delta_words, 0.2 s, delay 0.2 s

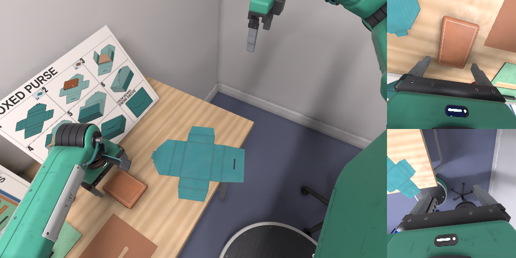R 168 397 594, 0 100 0, 52 0 85, 110. L -272 604 256, -1 100 0, -51 0 -86, 105. Base. Camera 645, -5 82 57, 100 6 0

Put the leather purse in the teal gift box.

R near 1 L right 23 up 3 near 22 cw 1 open 3 B500500500
